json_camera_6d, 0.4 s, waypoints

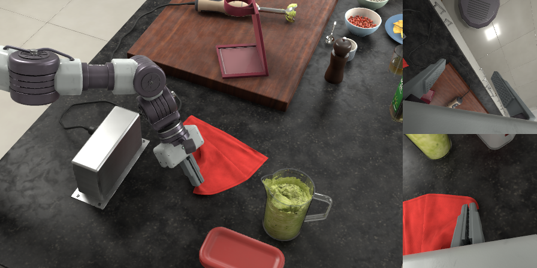R -4 124 1238, 43 85 32, -68 53 -50, 2. L -377 -471 1365, -3 67 74, -36 -70 62, 104. Camera 1025, 2 -67 -74
{"right": {"position": [-0.004, 0.124, 1.238], "rotation": [0.596, 0.002, -0.803, -0.680, 0.533, -0.503], "gripper": 0.002}, "left": {"position": [-0.377, -0.471, 1.365], "rotation": [-0.932, 0.252, -0.260, -0.361, -0.700, 0.616], "gripper": 0.104}}

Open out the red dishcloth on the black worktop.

{"right": {"position": [0.027, 0.169, 1.198], "rotation": [0.689, -0.099, -0.718, -0.517, 0.627, -0.583], "gripper": 0.004}, "left": {"position": [-0.377, -0.472, 1.366], "rotation": [-0.932, 0.253, -0.259, -0.361, -0.699, 0.617], "gripper": 0.104}}
